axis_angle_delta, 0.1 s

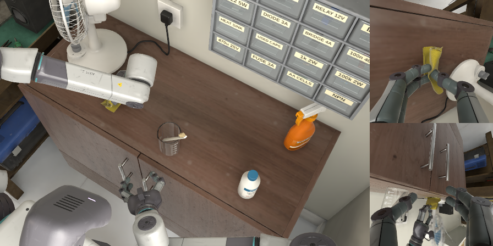R 406 110 827, 57 59 -57, -77 63 -13, 55, tips 0 -37 145, 12 36 146, -12 36 147. L 599 319 864, 2 45 -89, 5 89 45, 0, tips 0 7 143, 12 -8 144, -12 -8 145. Camera 118 -215 1950, 41 25 -88, 53 -85 1

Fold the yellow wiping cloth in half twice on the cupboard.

right position: 0.0 0.0 0.0; gripper: 5.6; thumb: 0.0 0.0 0.0; index: 0.0 0.1 0.0; middle: 0.0 0.1 0.0
left position: 0.0 0.2 -1.1; rotation: -1.00 0.06 0.00 7.4; thumb: 0.0 -0.3 -0.1; index: 0.0 0.1 0.0; middle: 0.0 0.2 -0.1
